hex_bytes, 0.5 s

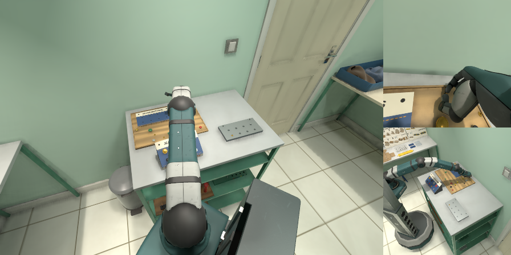R -87 725 913, -28 96 9, 31 0 95, 0, tips 18 35 106, 19 56 108, 6 44 65. Base. Head -60 46. Camera 748, 0 72 70, 100 0 0

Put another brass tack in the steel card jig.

4326955C67B4804928FFF8008008008008008008007FE828800800800800800
